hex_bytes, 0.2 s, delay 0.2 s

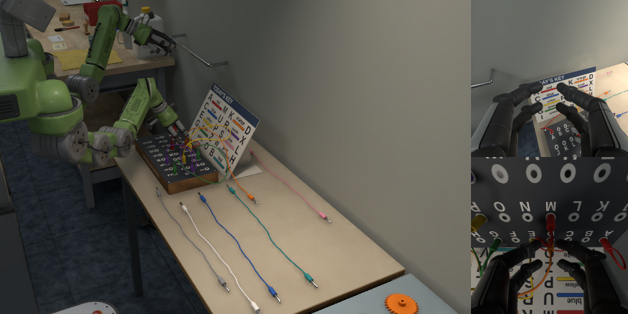R -210 947 1855, 43 87 22, -47 1 88, 22, tips 18 -20 146, 18 18 147, -18 22 146, -18 -20 146. L -250 634 1995, 85 51 7, 9 0 -100, 21, tips 18 18 147, 18 -18 147, -18 -18 147, -18 19 146. Base. Camera 1051, 0 49 87, 100 -1 0

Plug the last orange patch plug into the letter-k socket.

6B66996F27B591E765D4380080E8018008008008007F3805800800800800800800800800800D66800800800800800800800800800800800800800800800
